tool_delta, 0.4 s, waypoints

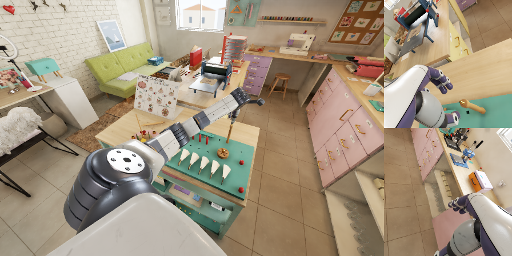R 446 297 104, 0 100 0, 93 0 38, 96, tips 15 -12 123, 21 106 124, 4 106 125, -13 107 122, -28 104 102. L 229 497 630, 0 100 0, -10 0 -99, 42, tips 15 -18 124, 24 -76 125, 6 -75 125, -10 -40 66, -21 -39 60. Head 51 42. Camera 719, 0 67 74, 100 0 0

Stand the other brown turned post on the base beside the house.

R501499500 L507503502500500500499t500500500i500500500m500500500l500500500
